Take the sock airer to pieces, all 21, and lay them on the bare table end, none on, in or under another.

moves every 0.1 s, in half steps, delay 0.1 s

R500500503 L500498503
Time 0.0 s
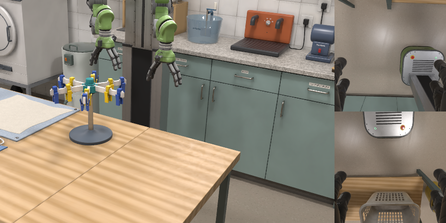C522 R429654770500600500589500454126t518426647i518574647m482574647r482426647e412619840 L504654718500600500411500546126t518574647i518426647m482426647r482574647e499610793

R500494503 L500492503
R499478502e500480500 L499480502e500482500
R499464502e500466500 L499464502e500466500
R500458503e500460500 L500456503e500458500
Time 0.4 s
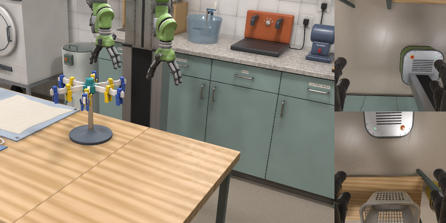C522 R428651770500600500589500454126t518426647i518574647m482574647r482426647e412617840 L504651718500600500411500546126t518574647i518426647m482426647r482574647e499608793

R500464503e500464500 L500462503e500462500
R500476503e499476502 L500476503e500476500
hold
hold
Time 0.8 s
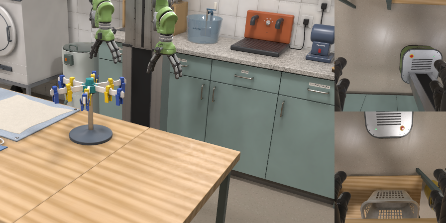C522 R429645770500600500589500454126t518426647i518574647m482574647r482426647e412610840 L504645718500600500411500546126t518574647i518426647m482426647r482574647e499600793

hold
hold
hold
R471500494500510500500 L500488487496512499500
R437500485500520500500e494488498 L499474473490526500500
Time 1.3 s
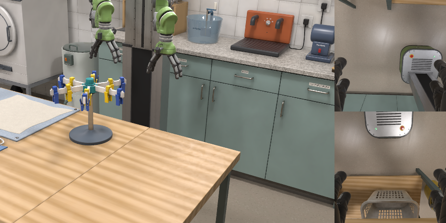C522 R428645770500600500589500454126t518426647i518574647m482574647r482426647e412610840 L504645718500600500411500546126t518574647i518426647m482426647r482574647e499600793

R412498478500528500500e492478494 L489464463487542500500
R398498473499532502500e492474488 L478460461487552497500
R392500471499536502500e489482478 L462464471487558494500
R391498473499536502500e486492470 L446468487488558496500
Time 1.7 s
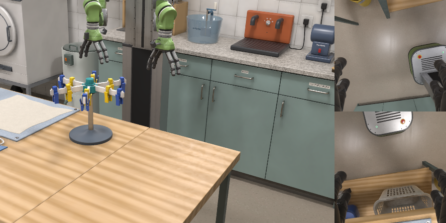C522 R412645765500600501579500438126t518426647i518574647m482574647r482426647e410606838 L502639710500600492428505569126t518574647i518426647m482426647r482574647e499600788

R391498478499536502500e481496466 L427476505491558495500
R390498486499536502500 L414480517494560492500
R392498502499538502500 L406484527495560491500
R397496522499538502500 L402486528495560491500
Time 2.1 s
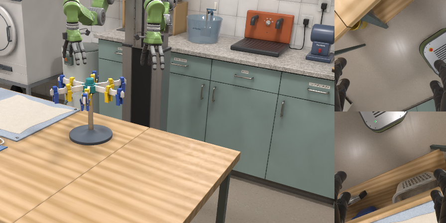C522 R388645760501600501559500420126t518426647i518574647m482574647r482426647e406605831 L487633709500599485465514592126t518574647i518426647m482426647r482574647e497602789

R405498547500538503500 L399488529495558491500
R411498565500538503500 L399488529496558492500
R417498577500536503500 L400486527496560492500
R422498581500534503500 L398486528495560491500
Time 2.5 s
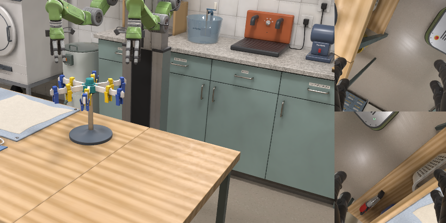C522 R368645768501600500534500406126t518426647i518574647m482574647r482426647e403605832 L465631715500598481509519598126t518574647i518426647m482426647r482574647e494602790

R425500583502534501500 L396484529495558491500e472490487
R423500582502536501500 L398482530496558489500e469484488
R423500582502536501500 L401480533494560488500e465480489
R425500583502534501500 L403478537494560488500e464480491
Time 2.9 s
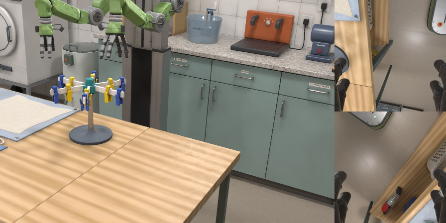C522 R351645785501600500509499400126t518426647i518574647m482574647r482426647e402605838 L443627721500597477551519584126t518574647i518426647m482426647r482574647e488600788

R425498583502534501500 L405474541494558488500
R425498583500534503500 L408472544496558486500
R423498582502534501500 L412468547496558486500
R424498580502534501500 L414464551496558486500
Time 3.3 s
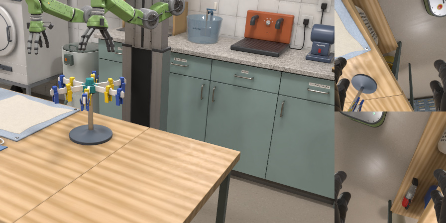C522 R334645802501600499484499401126t518426647i518574647m482574647r482426647e398605839 L422622729500596474584514552126t518574647i518426647m482426647r482574647e478596786

R435498571502530501500 L418462557494558485500
R448498558502524501500 L424460559494556485500
R472498534503514503500 L440462554496546486500
L457470543498536490500
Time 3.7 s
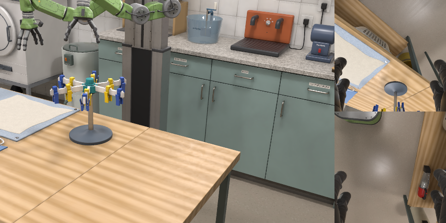C522 R320645817501600499462500407126t518426647i518574647m482574647r482426647e390605840 L404614740499595470599504512126t518574647i518426647m482426647r482574647e467590787

R504496501 L481482523498520496500
L498494509
L504498501
hold
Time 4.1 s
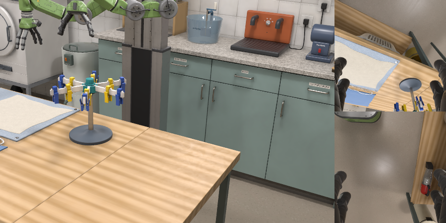C522 R318645819500600500460500408126t518426647i518574647m482574647r482426647e389605840 L398610746499595468600499495126t518574647i518426647m482426647r482574647e463587788

hold
hold
R503498503 L503498503
hold
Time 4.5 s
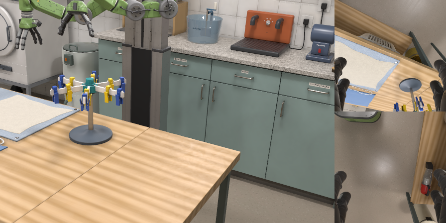C522 R318645819500600500461500408126t518426647i518574647m482574647r482426647e389605840 L398610746499595469600500495126t518574647i518426647m482426647r482574647e463587788

hold
R504498501
hold
hold
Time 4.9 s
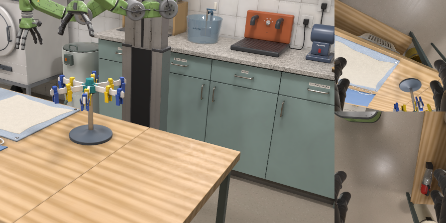C522 R319645819500600500461500408126t518426647i518574647m482574647r482426647e389605840 L398610746499595469600500495126t518574647i518426647m482426647r482574647e463587788

B501502500
B504506500
B509513500
B514520500
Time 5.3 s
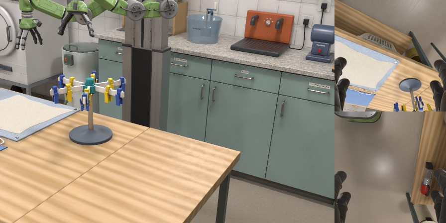C522 R319645818500600500461500408126t518426647i518574647m482574647r482426647e390605839 L398610746499595468600500495126t518574647i518426647m482426647r482574647e464587787

B519528499
B524534499
R505496494500500500500 B528539499
R503498497 B531544499
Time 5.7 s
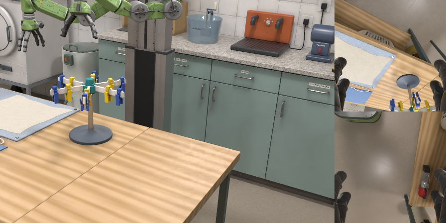C522 R326645807500600500460500408126t518426647i518574647m482574647r482426647e397605827 L405610734499595468600500495126t518574647i518426647m482426647r482574647e470587775

B534549499
B536553499
B538555499
B540557499
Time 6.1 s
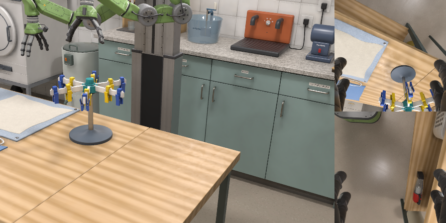C522 R337645784501600500460500408126t518426647i518574647m482574647r482426647e408605805 L416610712499595469600500495126t518574647i518426647m482426647r482574647e481587753

B541558499
B541559499
B540559499
B539557499
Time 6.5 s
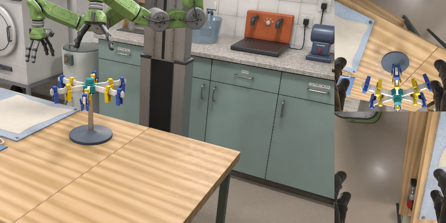C522 R353645754500600500460500408126t518426647i518574647m482574647r482426647e425605772 L431610681499595469600500494126t518574647i518426647m482426647r482574647e499587720

B538554499
L503498505 B536551500
B533547500
B529542499
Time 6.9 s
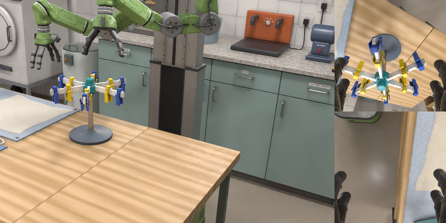C522 R364645733500600500460500409126t518426647i518574647m482574647r482426647e435605753 L443610659498595469600500494126t518574647i518426647m482426647r482574647e508587701

B525537499
B522531499
B517525500
B512518500
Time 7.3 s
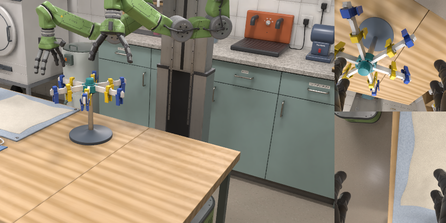C522 R374645715500600500459500409126t518426647i518574647m482574647r482426647e444605736 L452610641498595469600500494126t518574647i518426647m482426647r482574647e517587684

B507511500
hold
hold
L498496506500502500500t500499500i500501500m500501500r500499500
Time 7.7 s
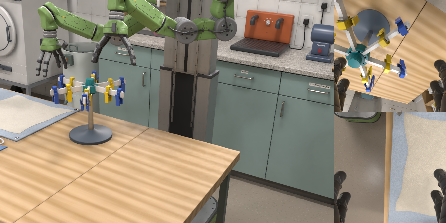C522 R377645709500600500459500409126t518426647i518574647m482574647r482426647e447605730 L455610636498595469600500494126t518574647i518426647m482426647r482574647e521587678

L496490502503514500500t500494500i500506500m500506500r500494500
L495488496506530499500t500489500i500512500m500512500r500488500e501494493
L494492495506546499500t500489500i500511500m500511500r500489500e504494493
L491498495507556498500t500491500i500511500m500511500r500489500e502498491
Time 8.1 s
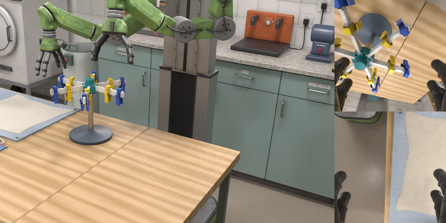C522 R376645711501600500459500409126t518426647i518574647m482574647r482426647e447605730 L453609637495596471599500483118t518567647i518433647m482433647r482567647e520586677

L488508498508560496500t500494500i500511500m500511500r500489500e499502489
L486520504508562496500t500495500i500511500m500511500r500489500e500504490
L485534506508562496500t500495500i500511500m500511500r500489500e502508491
L486544504507560495500t500493500i500511500m500511500r500489500
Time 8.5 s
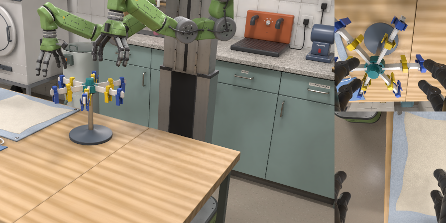C522 R376645710500600500459500409126t518426647i518574647m482574647r482426647e447605730 L450611636487597481582500443094t518557647i518447647m482447647r482553647e521586675

L490546502505550494500t500492500i500511500m500511500r500489500
L495538503504538495500t500491500i500511500m500511500r500489500
L499520502501522498500t500491500i500512500m500512500r500488500
Lt500491500i500512500m500512500r500488500
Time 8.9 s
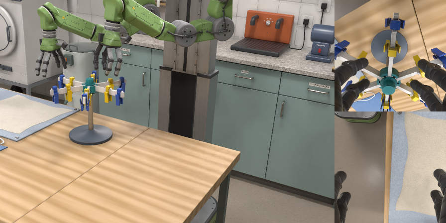C522 R376645710501600500459500409126t518426647i518574647m482574647r482426647e447605730 L447620637486599490556499417071t518547647i518461647m482461647r482539647e520590673

Lt500492500i500505500m500505500r500495500
Lt500489500i500505500m500505500r500495500
Li500501500m500501500r500499500
Lt500497499i500509498m500509498r500491498
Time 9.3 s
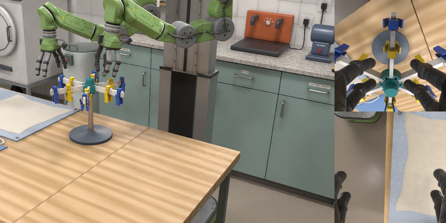C522 R376645710500600500459500409126t518426647i518574647m482574647r482426647e447605730 L447621638486599490553499415046t518533647i518471647m482471647r482529647e520590673

L503502500t500498500i500502500m500502500r500498500
L504504498t500496499i500503499m500503499r500497499
L506502499t500491498i500508498m500508498r500492498
Lt500499500i500499500m500499500r500501500
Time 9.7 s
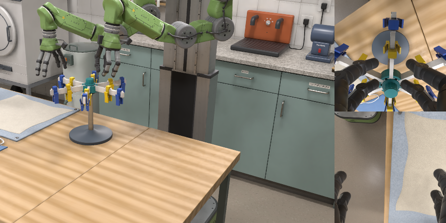C522 R376645710500600500459500409126t518426647i518574647m482574647r482426647e447605730 L447622637486599491553499415037t518529646i518476646m482476646r482524646e520591673

Lt500500501i500496501m500496501r500504501
hold
L503504500t500498501i500503501m500503501r500497501
L504522498t500495500
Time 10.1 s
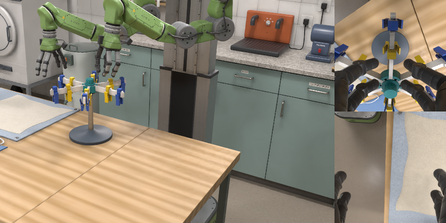C522 R376645710500600500459500409126t518426647i518574647m482574647r482426647e447605730 L447622637486599490553499415037t518527647i518474646m482474646r482526646e520591673

L507538498t500494500i500505500m500505500r500495500
L506534499t500494500i500506500m500506500r500494500
L504520501t500495500i500506500m500506500r500494500
L504508501t500494500i500506500m500506500r500494500
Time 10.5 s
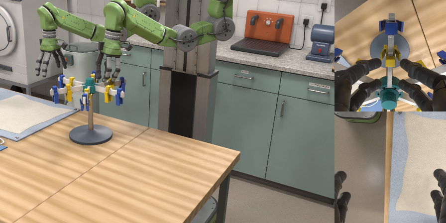C522 R376645710500600500459500409126t518426647i518574647m482574647r482426647e447605730 L448628637486599491553499415025t518521647i518480647m482480647r482520647e521594674

Lt500494500i500506500m500506500r500494500
Lt500494500i500506500m500506500r500494500
Lt500499499i500502499m500502499r500498499
Lt500495497i500508496m500506497r500494497
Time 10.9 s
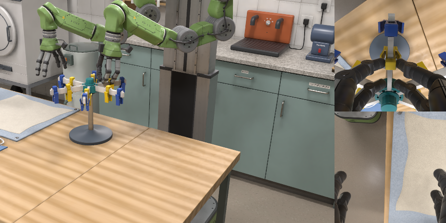C522 R376645710500600500459500409126t518426647i518574647m482574647r482426647e447605730 L448629637486599490553499415013t518514647i518486648m482488647r482512647e522595674

L502496501t500491496i500514494m500511495r500489495
L502484501t500488495i500517493m500514494r500486494
L502468501i500516493m500510495r500490495
L504452501t500488495i500516493m500509496r500491496
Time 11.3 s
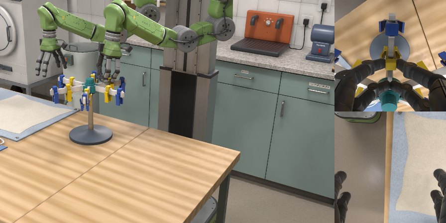C522 R376645710500600500459500409126t518426647i518574647m482574647r482426647e447605730 L448628637486599490553499415011t518514646i518487646m482494644r482506644e522594674

L504440501
L503434500
L502438501
L503464503
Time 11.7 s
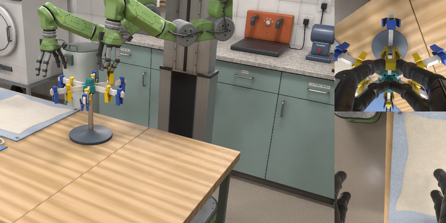C522 R376645710500600500459500409126t518426647i518574647m482574647r482426647e447605730 L448616637485598490553499415010t518513646i518487646m482494644r482506644e520587673

hold
hold
L504498495
L508490468499494504500t500491496i500514494m500506497r500494497
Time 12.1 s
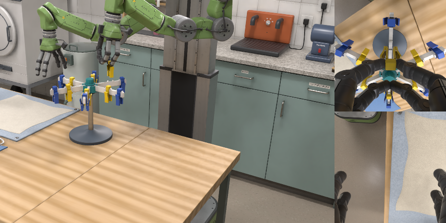C522 R376645710500600500459500409126t518426647i518574647m482574647r482426647e447605730 L448612637486599490553499415010t518513646i518487646m482494644r482506644e519584672

L513484436496488507500t500492497i500512495m500504498r500496498
L520484413494482508500t500493498i500510497m500503499r500497499
L524486398492478509500i500509497m500502499r500498499
L529492392491476511500t500494498i500508497
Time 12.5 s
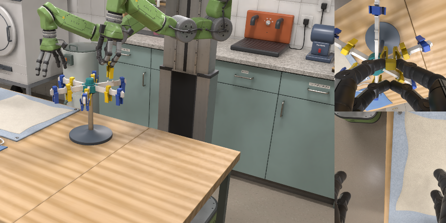C522 R376645710500600500459500409126t518426647i518574647m482574647r482426647e447605730 L449609625483598487560500420011t518514646i518487646m482494644r482506644e519584668

L534500391488476511500m500501500r500499500
L539510395488476511500
L541518399488476511500t500495498i500508497
L546528403487474510500
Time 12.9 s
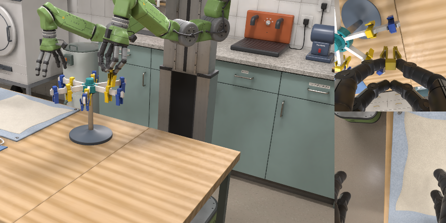C522 R376645710500600500459500409126t518426647i518574647m482574647r482426647e447605730 L456610599478595477574501433011t518514647i518486647m482493645r482507645e521588658

L549536405485474509500
L550544410487476507500m500501499r500499499
L552552414487476507500
L554558421487476507500
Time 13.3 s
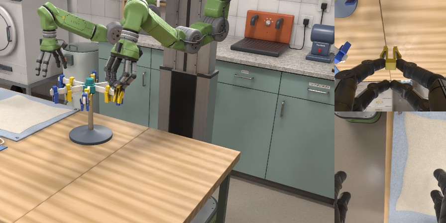C522 R376645710500600500459500409126t518426647i518574647m482574647r482426647e447605730 L466618578479591465585500447011t518514647i518487647m482493644r482507644e526594653

L555564426487478507500
L557566427487478507500
L557566427485478506500
L555568429486478504500
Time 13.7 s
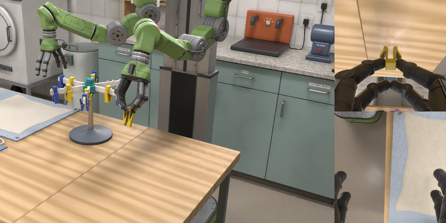C522 R376645710500600500459500409126t518426647i518574647m482574647r482426647e447605730 L477632561481587454593501462011t518514647i518487647m482493644r482507644e531600651

L555568429486478504500
L555568429485478503500
L555568429485478503500
L554568431485478503500
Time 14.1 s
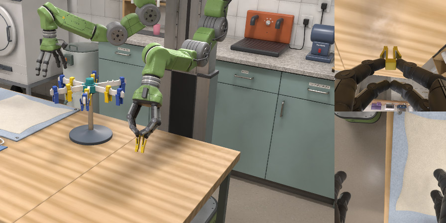C522 R376645710500600500459500409126t518426647i518574647m482574647r482426647e447605730 L489647545487582444597500478011t518514647i518487647m482493644r482507644e533603647

L554568431485478503500
L554568431486476501500
L549566440486478501500
L530560488
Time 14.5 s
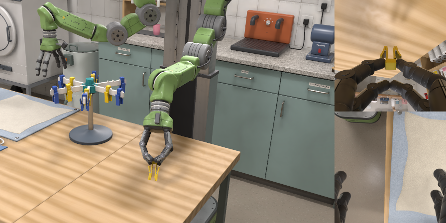C522 R376645710500600500459500409126t518426647i518574647m482574647r482426647e447605730 L499659531495577437600500492011t518514647i518487647m482493644r482507644e534603641

L513556541
L504554565i500507497m500501500r500499500
L502550558497498500500
L501548540
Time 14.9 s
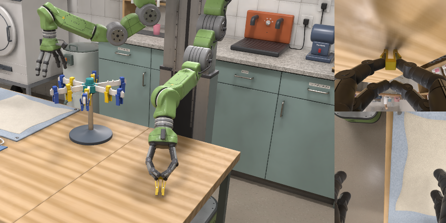C522 R376645710500600500459500409126t518426647i518574647m482574647r482426647e447605730 L503672534498575434600500497011t518514647i518486647m482493644r482507644e535608645

L500540518500500500500
L501524506
hold
hold
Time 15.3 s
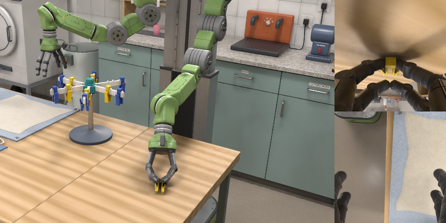C522 R376645710500600500459500409126t518426647i518574647m482574647r482426647e447605730 L503680539498574433600500498011t518513646i518487646m482493644r482507644e536611648

hold
L503498503t500497499i500505499
L503496503t500499500i500502500m500501500r500499500
L502490501t500500499i500501500m500499500r500501500
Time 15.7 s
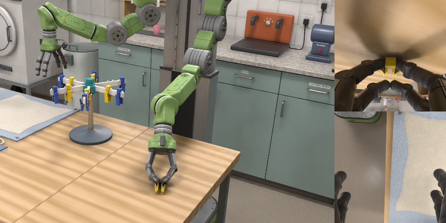C522 R376645710500600500459500409126t518426647i518574647m482574647r482426647e447605730 L503680539498574433600500498012t518514647i518486647m482493644r482507644e536611648

L502482501t500501499i500500499m500498500r500502500
L499458507500502500500t500501500i500499499m500497500r500503500
L496434515500504500500t500502500i500498499m500497500r500503500
L487422535504510501500t500505500i500494500m500492501r500508501
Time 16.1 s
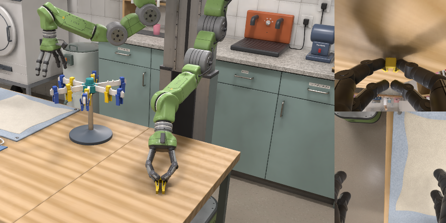C522 R376645710500600500459500409126t518426647i518574647m482574647r482426647e447605730 L503673540498574433600500497015t518516646i518485646m482491645r482509645e537611651

L477422556508516499500t500511500i500489500m500486501r500514501
L469426573510522498500m500486501r500514501
L466432580510524498500m500490501r500510501
L464434582511524499500
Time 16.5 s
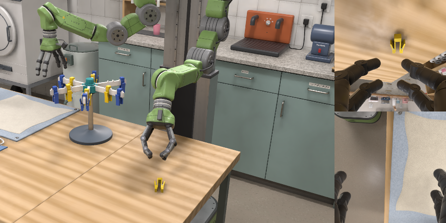C522 R376645710500600500459500409126t518426647i518574647m482574647r482426647e447605730 L497658553490578438599500484035t518526646i518475646m482477646r482523646e540612661

L464434582511524499500i500498501m500497501r500503501
L463434583511526496500
L463434583511526496500
L463434583511524496500
